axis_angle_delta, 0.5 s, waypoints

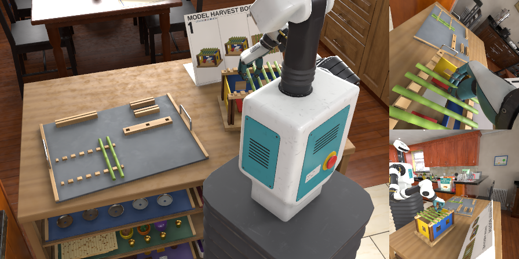R 475 -438 164, -1 0 -100, 59 81 -1, 8, tips 15 34 125, 23 57 125, 6 57 125, -10 42 58, -22 41 52. Base. Camera -431 638 1076, 58 -51 -64, -67 -74 -2

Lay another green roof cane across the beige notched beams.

position: 0.0 -0.1 -0.1; rotation: 0.55 0.84 0.04 0.1; gripper: 1.5; thumb: 0.0 -0.5 0.0; index: 0.0 0.5 0.1; middle: 0.0 0.4 0.0; ring: 0.0 -0.1 0.0; little: 0.1 -0.1 0.1
base: 0.0 0.0 0.0
